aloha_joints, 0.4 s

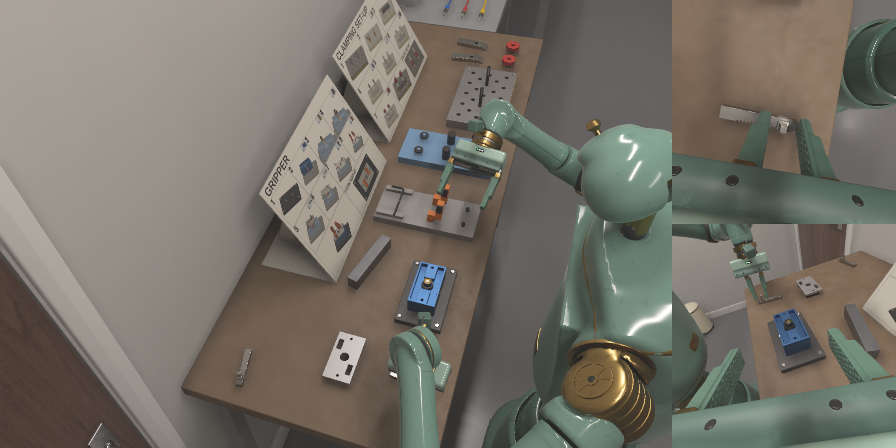R joints 8 40 19 124 -105 107 -82, 369 -235 176, 17 91 -38, 98 -18 1, 90. L joints 61 50 -68 129 -138 102 -56, 356 146 33, -3 -26 -97, -99 12 0, 29. Torso joints 329. Base. Camera 244 732 1219, 27 -59 -76, -94 -33 -7
[1.056, 0.877, -1.186, 2.245, -2.405, 1.774, -0.981, 0.26, 0.134, 0.692, 0.333, 2.170, -1.830, 1.860, -1.426, 0.82, 0.329, 0.000, 0.000, 0.000]

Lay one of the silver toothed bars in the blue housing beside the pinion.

[1.059, 0.877, -1.188, 2.242, -2.401, 1.775, -0.990, 0.00, 0.134, 0.692, 0.333, 2.170, -1.830, 1.860, -1.426, 0.82, 0.329, 0.000, 0.000, 0.000]
